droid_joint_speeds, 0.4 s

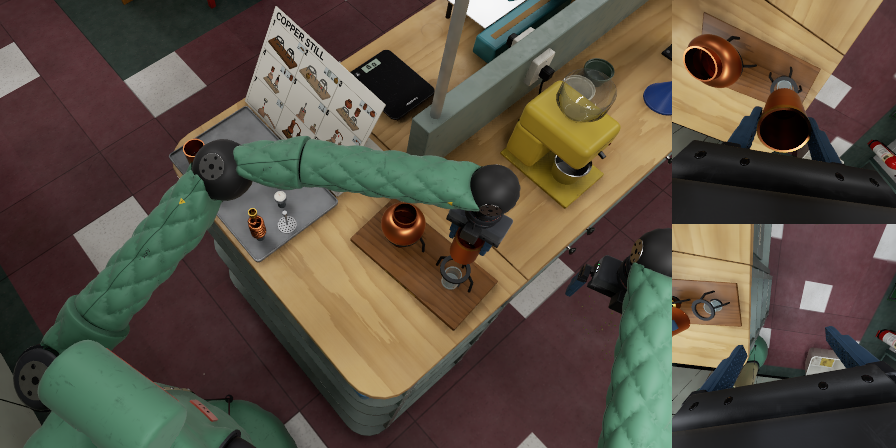R joints -10 120 26 88 119 -104 11, 639 -652 341, 0 0 -100, 0 -100 0, 110. L joints 118 -13 -90 62 -63 96 -110, 689 -393 253, 0 0 -100, -11 -99 0, 60. Torso joints 480. Camera 147 -387 1291, 39 22 -90, 47 -88 -1

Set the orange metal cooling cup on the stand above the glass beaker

[0.01, -0.01, 0.00, 0.00, 0.00, 0.00, 0.00, 0.00, -0.09, 0.03, -0.10, 0.16, -0.04, -0.15, 0.07, 0.57, -0.001]
